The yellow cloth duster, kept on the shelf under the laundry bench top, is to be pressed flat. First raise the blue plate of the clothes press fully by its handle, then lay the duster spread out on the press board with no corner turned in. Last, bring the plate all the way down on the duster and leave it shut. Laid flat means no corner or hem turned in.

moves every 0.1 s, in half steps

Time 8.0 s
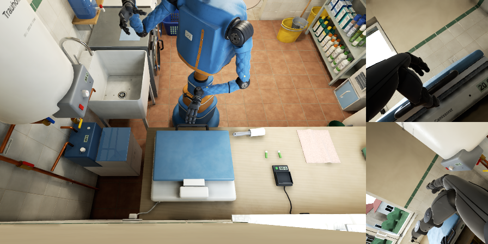C563 R441646464571496430431512429096t517487622i529606624m506607625r482607621e428718544 L509769388480558422515581557065t517495624i527414625m506413625r484414621e600745448

L491526466t500489500i499506500m500506500r501506500
L492522469t500490500i500505500m500505500r500505500
L495514478t500498500i500505500m500505500r500505500
L499506490t500498500
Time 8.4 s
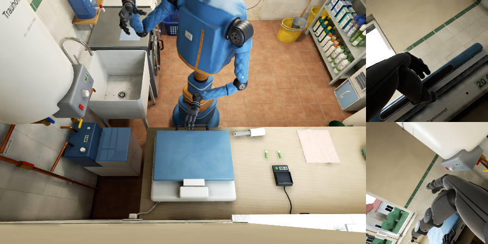C563 R441646464571497430431512429096t517487622i529606624m506607625r482607621e428718544 L507775381480558421515581557046t517484624i526422625m506422625r485422621e596745446

Lt500498500m500501500
Lt500487498i500506499m500502499
Lt500490498m500502499r500502500
Lt500491498i500506499m500504499
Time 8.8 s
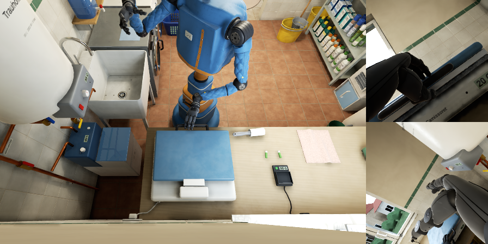C563 R441646464571496430431512429096t517487622i529606624m506607625r482607621e428718544 L507775381480559422515581557032t517475623i526428624m506425624r485424621e595745445

Lt500498500i500503500m500503500
hold
L502498501m500502500
Lt500499500i500502500m500503500
Lt500498500
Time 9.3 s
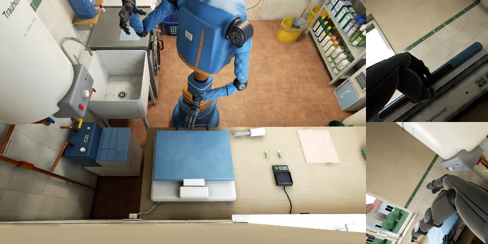C563 R441646464571496430431512429096t517487622i529606624m506607625r482607621e428718544 L507775381480559422515581557026t517473623i525432624m506430624r485424621e595745445

hold
Lt500498500i500501500m500501500
Lt500498500i500502500m500502500
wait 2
Lt500498500i500501500m500501500
Li500501500m500501500
Lt500498500i500502500
Lt500497499m500501500
Lt500496499i500502500m500501500
Lt500495498i500502499m500502500
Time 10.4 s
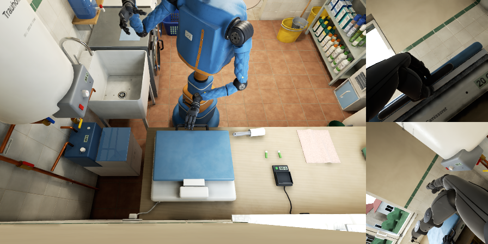C563 R441646464571496430431512429096t517487622i529606624m506607625r482607621e428718544 L507775381480559422515581557017t517469622i525437624m506434624r485424621e595745445

Lt501493498i500503499m500503500
Lt501492498i500503499
Lt501492498i500503500m500502500
Lt501491498i500503500m500502500
Lt501489497i500503499m500502499
L502492501t501488497i500504499m500503499r500503499
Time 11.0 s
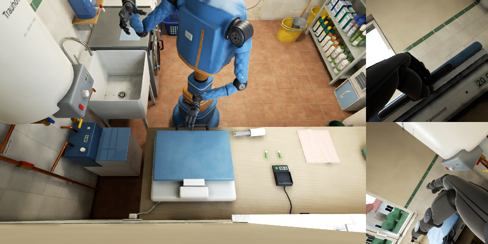C563 R441646464571496430431512429096t517487622i529606624m506607625r482607621e428718544 L507775381480558421515581556011t517467622i525441623m506438623r485423621e595745445

L501470498t501487496i500504498
L501442498t501485496i500505499m500502500
R502496504 L502410494t502481494m500502500r500502500e516490482
L503390488t502479493r500502500e514488474
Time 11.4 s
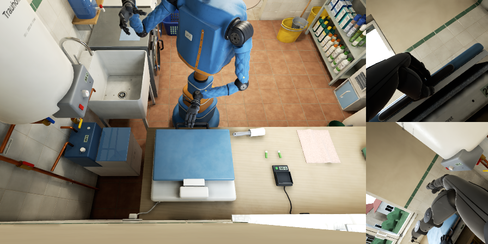C563 R441646464571496430431512429096t517487622i529606624m506607625r482607621e428718544 L507766381480559422515580557011t517470623i524443623m506441623r485427620e598744444

L503382481t502477492r500502500e509486470
L502382471i500504498r500502500e503486466
L503384462t502477492i500505498r500502500e497484460
L502386459m500501499r500502500e490482456
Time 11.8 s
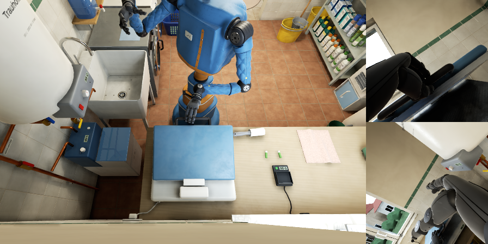C563 R441646464571496430431512429096t517487622i529606624m506607625r482607621e428718544 L507743376480559422515580558007t517466622i524444622m506442623r485429620e599741438

L504390453t502477491i500506498m500503499r500502500e486478451
L504392448t502477491i499507498r500503500e484474447
L503394443i499507497m500503499e481470445
L504398438t502479492i499508497r500503500e479468444
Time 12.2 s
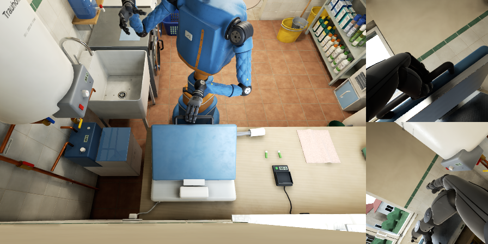C563 R441646464571496430431512429096t517487622i529606624m506607625r482607621e428718544 L507722366480559422515581557000t518461621i524446622m506445622r486432620e596736427

L504402434t502479491i499509496m500502499r500503500e478464441
L505406429t502479491i499509497m500502500e478460441
L503410424t502478490i499510496m500502500r500503499e479456444
L504414419t503478490i499511496m500502500r500503499e478454448
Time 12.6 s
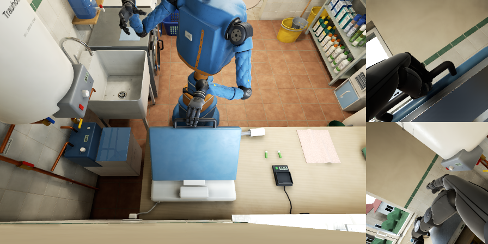C563 R441646464571496430431512429096t517487622i529606624m506607625r482607621e428718544 L507704350480559422515581557000t517459621i524447622m506447621r486435620e592728415

L504420415t503476489i499512495m500502499e479452451
L505426413t503476488m500503499r500502500
L506436421t503475487i499513494
L506448431i499514494r500502500
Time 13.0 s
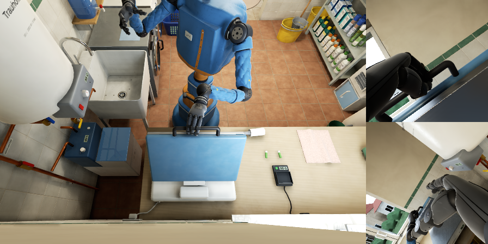C563 R441646463571497430431512429096t517487622i529606624m506607625r482607621e428718544 L507691332480559422515581557000t517457620i524447622m506449621r486438620e587719406

L507458445t504476488m500502499
L507464455r500502500
L506470461i499515493m500503499
L507472467r500502500
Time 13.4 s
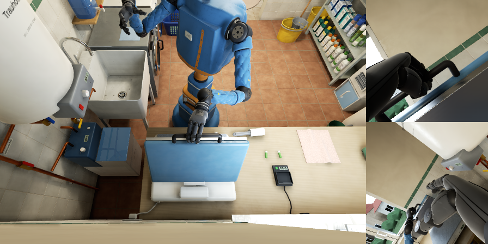C563 R441646464571496430431512429096t517487622i529606624m506607625r482607621e428718544 L507686321480559422515581557000t517457620i524447623m506449621r486440620e584714403

L506478480
Lt504474487i499513494r500502500
hold
L508484491499500502500r500502500
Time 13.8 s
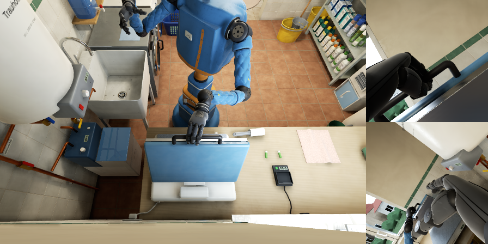C563 R441646464571496430431512429096t517487622i529606624m506607625r482607621e428718544 L507686320480559422515581557000t517459621i524449622m506450621r486442620e584714402

hold
R503496499499500502500r500499500 Lt503479491i499510496
R506490490500498512500t500504501i500498501m500499500 Lt501493498i500503499m500501500r500499500
R511484479499498523500t500502501m500498500r500498500 Lt500501500i500499500m500499500
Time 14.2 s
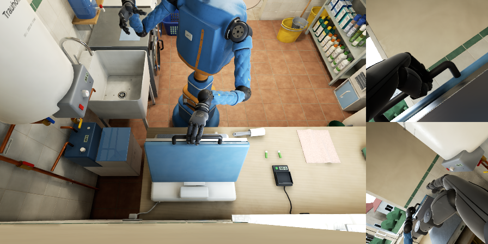C563 R441645463572499430431509428096t517488622i529606624m506607625r482606621e427717543 L507685320479559422515581557000t517460621i524449623m506450621r487444620e584714402

R514480471498496529500t500504501i500497501r500498500 Lm500498500r500498500
R516478467497496534500m500498500r500498500 Lt500496499i500499500m500499500r500499500
R517476466498496537500i500497501r500497500 Lt499495498i500499500m500499500r500499500
R517476466499496535500t500508502i500493501m500497500r500496500 L508490498t499497498i500496500m500497500r500496500
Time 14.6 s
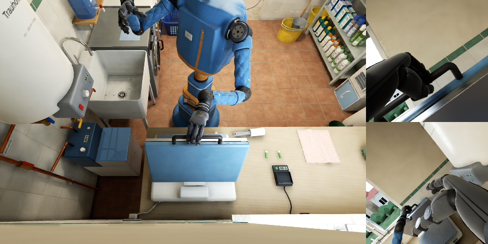C563 R444642456572516433433491426095t517492623i529602625m506604625r482603621e423709538 L507684320479558422515581556001t518466622i524448622m506449621r486442620e584713402

R516476467499496535500t500502500i500497500m500495500 L512476519t499505499i501488501m500487502r499490501
R518476469498496537500t500505501i500498500m500498500r500496500 L519460545t499514500i502481502m500485502r499486501e515490495
R518474471496496536500t500516503i500493502m500495501 L517452570t499520500i502478502m500482503r499483501e515490495
R516474475497496534500t500500499i500497500m500495500r500496500 L510458585t500517500m500483502
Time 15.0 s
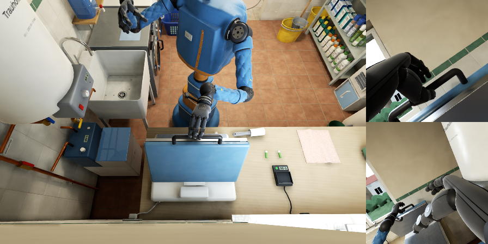C563 R447638447567535435441472424082t517500625i528597626m506600625r483598621e421699531 L510678327479558421514582556034t517481622i526429624m506433623r485427621e587712402

R515478472497496534500t500495499i500499499 L491494589t500508501i501492501m500487502
R513478468499496535500t500493497m500496499r500496500 L471522591t500499501r500497500
R513478465499496535500t500500499i500499499m500497500 L462538590
R516476467496496536500i500497499m500496500r500496500e504460467 L463544592i500499500m500499500e468536525
